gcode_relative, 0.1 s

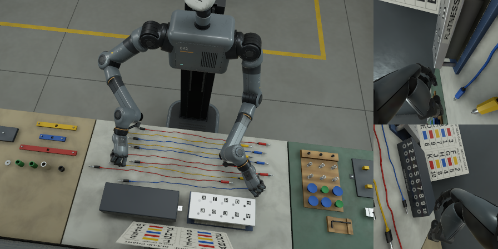R 588 -322 144, 41 -45 -80, 87 45 19, 13, tips 17 26 108, 26 67 109, 6 44 75, -13 40 67. L 605 364 74, 0 72 -70, -96 -19 -20, 12, tips 18 -26 107, 26 -65 108, 6 -44 74, -13 -40 66. Base. Camera 965 23 1394, -44 -3 -90, -12 99 3

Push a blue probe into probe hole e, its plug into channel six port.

T1 G91 G1 X11.4 Y7.6 Z-17.6 A-1.4 B-1.0 C1.2 S12.8
T2 G91 G1 X0.3 Y0.0 Z-4.8 A0.0 B0.0 C0.0 S12.8
